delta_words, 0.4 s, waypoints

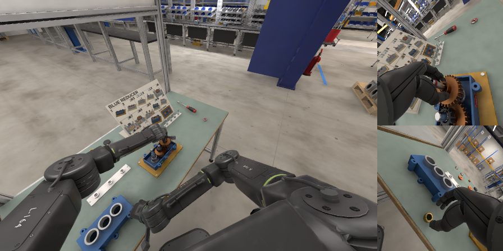R -193 649 94, 0 100 0, -95 0 32, 36, tips 13 15 105, 20 64 105, 5 63 105, -8 34 56, -18 33 50. L -144 601 468, -2 100 1, 6 2 -100, 21, tips 13 -21 104, 22 -55 105, 7 -55 105, -8 -36 47, -18 -35 43. Base. Head -20 45. Camera 1563, 0 71 70, 100 0 0

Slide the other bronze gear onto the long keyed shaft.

R right 0 tipaway 0t500499500m500500500l500500500 L down 9 tipaway 0 close 15t502468487i496517493m498515493r500501500l501501501 B500500500
